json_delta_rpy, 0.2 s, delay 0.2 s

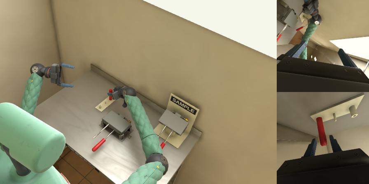R 868 333 94, 14 79 -60, -99 17 0, 44. L 642 461 320, 45 -89 0, 35 18 92, 110. Camera -50 -414 1348, 60 35 -72, 59 -80 10

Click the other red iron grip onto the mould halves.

{"right": {"position": {"x": 0.6, "y": 4.2, "z": -2.7}}, "left": {"position": {"x": -0.1, "y": 0.2, "z": 0.0}}}
